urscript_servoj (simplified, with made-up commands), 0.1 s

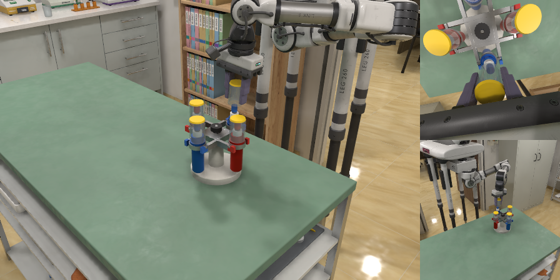R joints -72 105 74 127 66 89 130, 597 15 201, -1 -8 -100, -13 -99 8, 38. Torso joints 687. Base. Camera 1400 506 608, -71 -50 -50, -58 81 0
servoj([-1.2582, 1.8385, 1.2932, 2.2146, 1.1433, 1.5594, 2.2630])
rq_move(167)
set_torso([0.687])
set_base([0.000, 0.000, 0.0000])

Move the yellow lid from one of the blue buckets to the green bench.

servoj([-1.2174, 1.9000, 1.2858, 2.1513, 1.1339, 1.6118, 2.2493])
rq_move(189)
